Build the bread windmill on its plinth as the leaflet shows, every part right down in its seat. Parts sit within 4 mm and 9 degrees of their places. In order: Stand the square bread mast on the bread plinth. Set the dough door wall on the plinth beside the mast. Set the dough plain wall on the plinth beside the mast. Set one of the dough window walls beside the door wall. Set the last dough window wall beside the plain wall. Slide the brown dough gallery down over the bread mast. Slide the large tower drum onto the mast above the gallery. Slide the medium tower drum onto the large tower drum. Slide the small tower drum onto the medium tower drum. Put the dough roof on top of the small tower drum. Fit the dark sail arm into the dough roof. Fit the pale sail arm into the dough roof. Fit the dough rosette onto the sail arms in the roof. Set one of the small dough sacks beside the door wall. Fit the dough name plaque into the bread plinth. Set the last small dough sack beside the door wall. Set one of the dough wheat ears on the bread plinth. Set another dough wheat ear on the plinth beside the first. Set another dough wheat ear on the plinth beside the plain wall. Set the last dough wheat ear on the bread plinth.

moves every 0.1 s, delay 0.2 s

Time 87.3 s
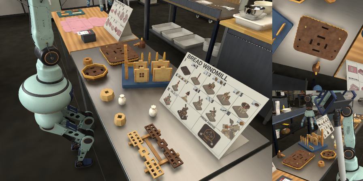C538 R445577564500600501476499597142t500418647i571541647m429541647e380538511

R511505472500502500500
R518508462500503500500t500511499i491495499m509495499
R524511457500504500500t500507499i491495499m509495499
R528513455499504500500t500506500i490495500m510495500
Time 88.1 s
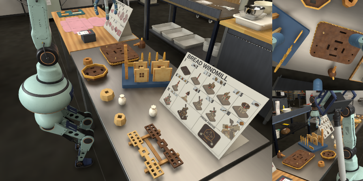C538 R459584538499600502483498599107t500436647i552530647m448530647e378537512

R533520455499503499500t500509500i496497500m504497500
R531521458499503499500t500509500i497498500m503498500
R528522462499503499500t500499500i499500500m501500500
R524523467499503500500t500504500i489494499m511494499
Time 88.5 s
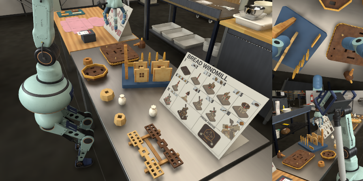C538 R473592518499600502488498599088t500445647i544525647m456525647e387539513

R519522474499502500500t500504500i499499500m501499500
R513520483499502499500t500509500i491495499m509495499
R507518489t500503500i504502500m496502500
R502511495
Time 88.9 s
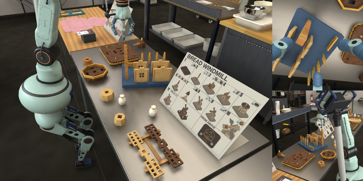C538 R483601503499600502492498600074t500450647i537521646m463521646e398542511

hold
R500500500t500499500
hold
Rt500498500i491495500m510495500
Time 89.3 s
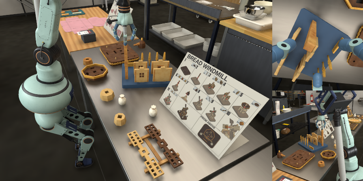C538 R485606500499600501493499600076t500454647i540523646m460523646e399542511

Ri494497503m506497503
Ri494497503m506497503
Ri494497502m506497502
Ri492496501m507496501
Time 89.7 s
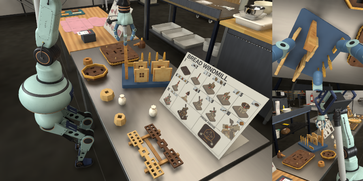C538 R485606500500600501494499600070t500452647i535520648m465520648e399542511

Ri492495500m508495500
Ri491495500m509495500
Ri491494499m509494499
Ri491494499m509494499
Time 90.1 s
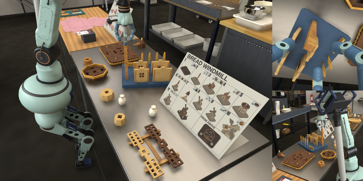C538 R485606500500600501494499600059t500452647i528516649m472516649e399542511

Ri490494498m510494498
Ri491495498m509495498
hold
hold
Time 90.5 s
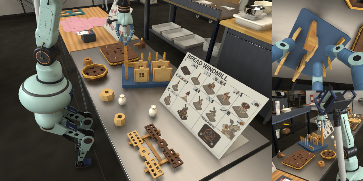C538 R485606500500600501494499600042t500452647i517509648m483509648e399542511

R501513500499502500500t500505500i495497500m505497500
R502526500i495497500m505497500
R501530500500501501500t500505500i495497500m505497500
R500527500t500505500i495497499m506497499
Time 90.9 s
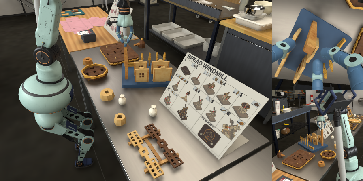C538 R485610500499600500495500600031t500454647i511506647m489506647e399542511

R500522500t500505500i495497500
R500518500t500505500
R500514499t500505500
R500509498t500505500m503499499
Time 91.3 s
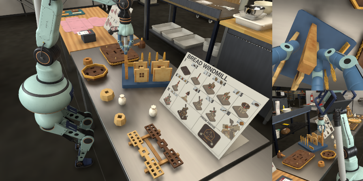C538 R485621500498600500496499600021t500460647i507503648m493503647e401543511

R500504498t500505500
R500501498t500505500
R500500499t500505500
Rt500505500
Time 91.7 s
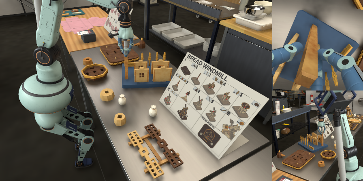C538 R485624500499600500496499600016t500466647i506502648m493503648e402543510

Rt500505500
Rt500503500
Rt500503499i492496496m507497497
Rt500504498i490495494m508496495
Rt500505498m509496495
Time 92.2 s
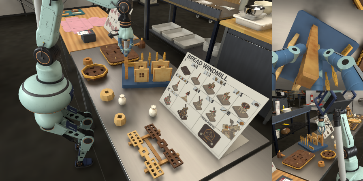C538 R485624499499600500496500600013t500471647i506503648m493503648e402543510

hold
Rm509497496
hold
hold
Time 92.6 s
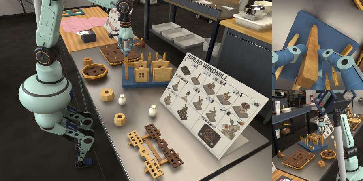C538 R485624499499600500496499600011t500472646i505501648m494502647e402543510

hold
R500498500
R500495500
R500491500
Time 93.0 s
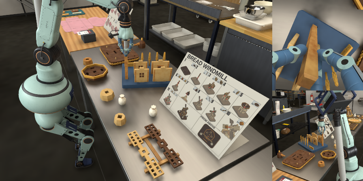C538 R485624499499600500496499600010t500472646i505501648m494502647e402543510

R500487500
R500479500
R500475500
R500483500
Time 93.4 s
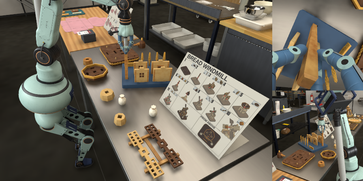C538 R485620499499600500496499600010t500473646i505501648m494502647e401543510

Ri490496495
hold
hold
R502490512
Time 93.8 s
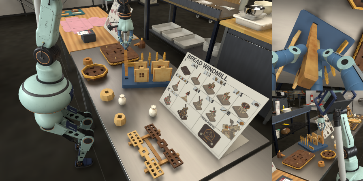C538 R485614499499600500496499600010t500473646i506501648m494502647e400543510

R505481526500499500500
R503480540500497500500
R499484550500497500500
R495487556500497500500
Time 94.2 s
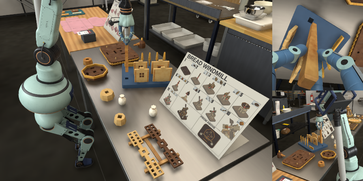C538 R487609507499600500495500600010t500473646i505501648m494502647e401543511

R493490559500496500500
R491494558501495500500
R490497558501495500500
R490498559501495500500
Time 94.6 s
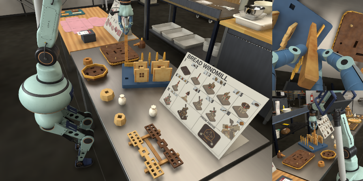C538 R484604532499600499489501599010t500473646i505501648m494502647e400543516

R489500559501494500500
R488503559501493501500
R487505559501493501500
R487507557501493500500
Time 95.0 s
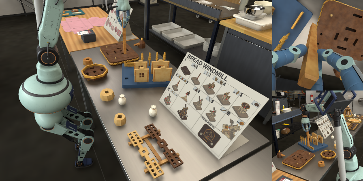C538 R480603558499600499480500598010t500473646i505501648m494502647e401544521

R487509554501493500500
R487512549501492500500
R488515541501492500500
R489517529502493500500
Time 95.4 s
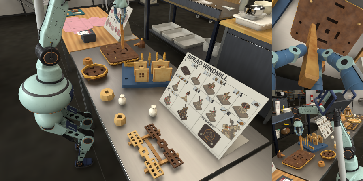C538 R474606582498600499469500595010t500473646i505501648m494502647e405547530

R491518519501495500500
R495516509501497500500
R498513503501498500500
R499507500
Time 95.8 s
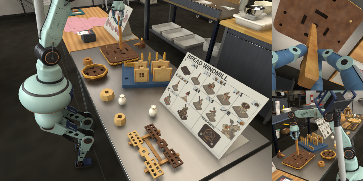C538 R469614594499600500461500592010t500473646i505501648m494502647e406549535

hold
hold
hold
R502500500501500501500
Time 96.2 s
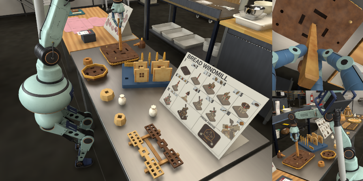C538 R469617594499600500460499592010t500473646i505501648m494502647e406549535

R503501501502500501500
hold
R501501500
R500502500
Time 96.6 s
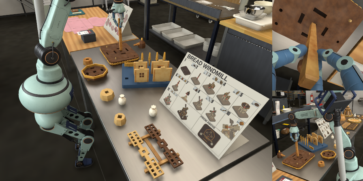C538 R470617594498600502460497592010t500473646i505501648m494502647e406549535

R500503500
R500503500
R500504500
R500509500
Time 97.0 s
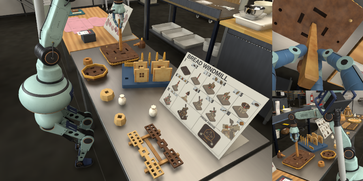C538 R470618594498600502460497591010t500473646i505501648m494502647e406549535

R500513500
R500511500
R500505500
R500502499
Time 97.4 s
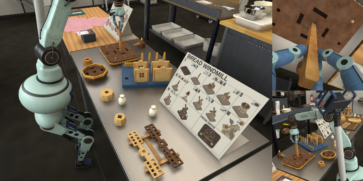C538 R470622594498600502460497592010t500473646i505501648m494502647e407550536

hold
R500500500
hold
Rt500497500i501502500m499502500
Rt500498499
Ri501502500m499502500
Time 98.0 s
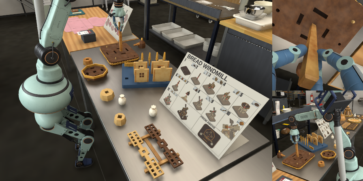C538 R470623594498600502460497592010t500473646i505501648m494502647e407550536

Rt500497500i501502500m499502500
Rt500496501
Rt500495501i501501500m499502500
Rt500495501i501501500m499501500
Rt500496500i501501500m499501500
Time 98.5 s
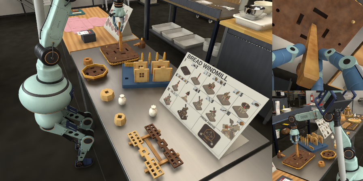C538 R470623594498600502460497592017t500468646i507504648m492504648e407550536

Rt500496500i501501500m498501500
Rt500496500i501501500
Rt500496500i502501500
Rt500497500m498501500
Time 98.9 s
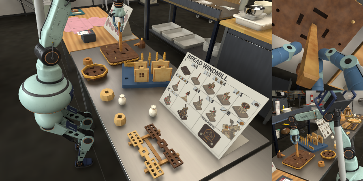C538 R470623594498600502460497592022t500463646i508505648m491505648e407550536

hold
Ri502501499m499501499
R499498501
R499494502m500500499
R500485501
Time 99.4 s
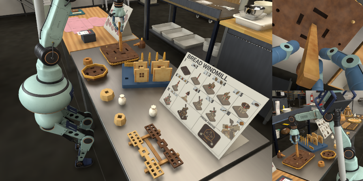C538 R470623594498600502460497592028t500459646i510506648m488507647e407550536

R500476500
R503465498501501500500
R509461493501502498500
R521472476502504496500
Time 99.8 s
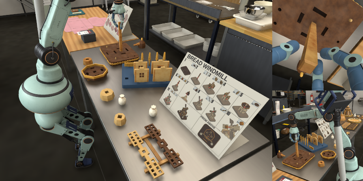C538 R470617595498600502460497592029t500459646i511507647m489507646e406549535

R532489459503506494500
R536502451503506493500
R535510450503506493500
R534516451503506493500
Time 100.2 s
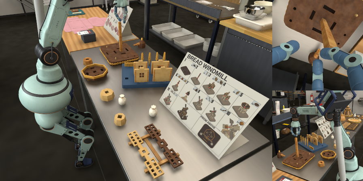C538 R478605585504600506465496594029t500459646i512507647m489507646e406548531

R534519451503507492500
R534520451503507492500
R534521452503506493500
R535523452503506493500
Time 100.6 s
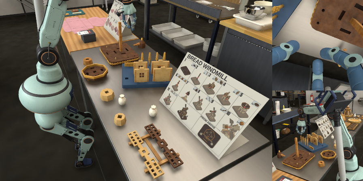C538 R494611563515598510474494596029t500459646i512507647m489507646e405546523

R535524453504506492500
R536524454504506492500
R536523455504506493500
R537523457504506493500
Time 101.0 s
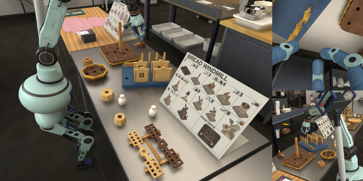C538 R509620542526596514482491598029t500459646i512507647m489507646e409547518

R536522460504506493500
R533519467504506494500
R530516472504505494500
R525513479503503495500
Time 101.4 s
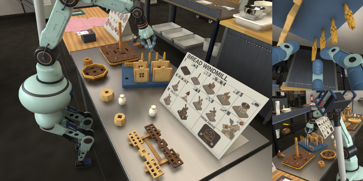C538 R525630523536592517490486598029t500459646i512507647m489507646e418552513

R519509486502502497500
R511504493
R504501499500501499500
hold
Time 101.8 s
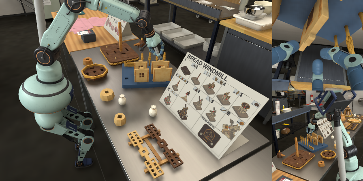C538 R537635513543588519494482598029t500459646i512507647m489507646e426558509

hold
R499509501t500505500i495497499m504498500
R499518501499501499500
R499520501i495497500m504497500
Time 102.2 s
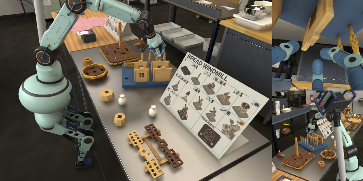C538 R538635513544588519495482598029t500459646i512507647m489507646e427558509

R499518500t500505500i496498500m504497500
R500516499t500505500i496498500m504497500
R500513499t500505500m504498500
R500509499t500505500
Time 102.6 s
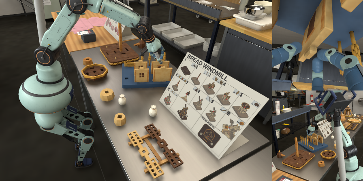C538 R537643513544588518495483598019t500464646i507504647m492504647e428559509

R500506498t500505500
Rt500505500
R500501499t500505500
Rt500505500
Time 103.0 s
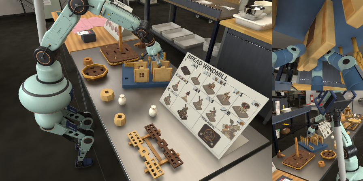C538 R537648512544588517495483598013t500471646i506503648m493503648e429560509

Rt500505500
Rt500505500
Rt500502499i494497497m507497497
Rt500504498i490495495m510494494
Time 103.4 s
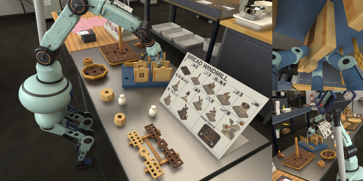C538 R537648512544588517495483598009t500477647i506503648m493503648e429560509

hold
Rt500506498i490495495m511495494
Rt500505498
hold
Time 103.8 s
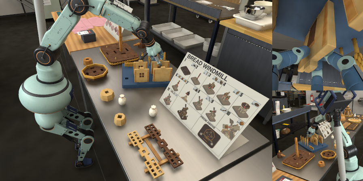C538 R537648512544588517495483598007t500478646i506501648m494502648e429560509

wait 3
R500498499
R500495499
R500491500
R500486500
R499479500
R499476500
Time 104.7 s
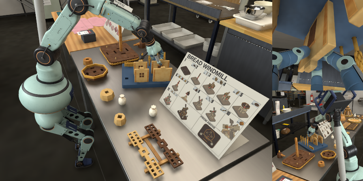C538 R537646512544588517496483598007t500478646i506501648m494502648e429560509

R500484500
R500494500
hold
hold
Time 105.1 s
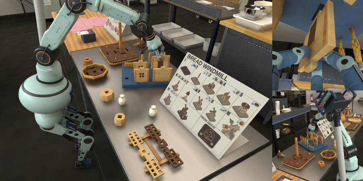C538 R537638512544588518495483598007t500478646i506501648m494502648e426558509

R499484503500501500500
R496468507500502500500
R489457512500503500500
R481455518500504500500
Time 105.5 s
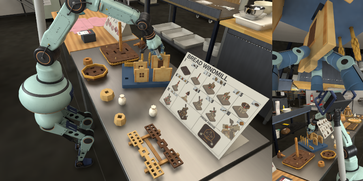C538 R537635512544588517496482598007t500478646i506501648m494502648e426557509

R472458523499506500500
R464463528499508501500
R459471531500509501500
R457479532500510501500
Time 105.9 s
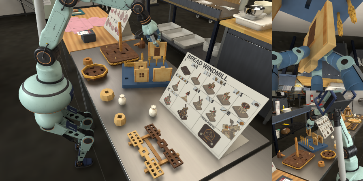C538 R529617520546588514502483598007t500478646i506501648m494502648e415550512

R454485533499512501500
R453490534499513502500
R453495535500514502500
R454499536500515501500
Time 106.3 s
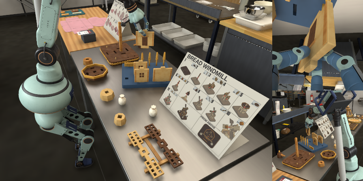C538 R511607534547588506518483597007t500478646i506501648m494502648e396542515

R454503537499516501500
R454507537499517502500
R456511537500518502500
R458515539500520501500
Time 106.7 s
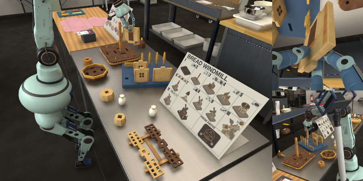C538 R490606550546589495539484591007t500478646i506501648m494502648e384538514

R460521540499521501500
R464526540499521501500
R469532540500522501500
R476536537500522502500
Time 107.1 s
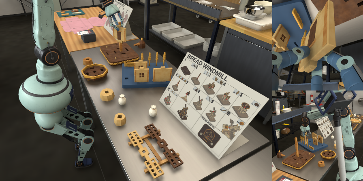C538 R471613565541589482564486576007t500478646i506501648m494502648e386539516

R485538532500519502500
R495535526500515501500
R500531519500512500500
R504526514500508500500
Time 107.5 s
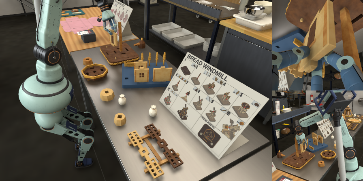C538 R460627581532589469584487552007t500478646i506501648m494502648e395544531

R504519508500504501500
R502513503
R500506500
hold
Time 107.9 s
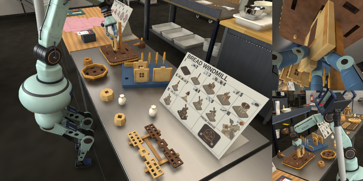C538 R461639587527589464591489540007t500478646i506501648m494502648e401549542

R500500500
hold
hold
R500500500501501498500
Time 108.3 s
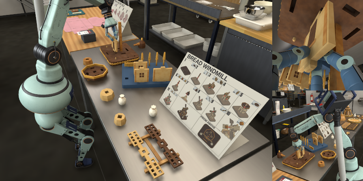C538 R461641587527589465591488540007t500478646i506501648m494502648e401550542

R499502500503501497500
hold
R500500500501500499500
R501501500
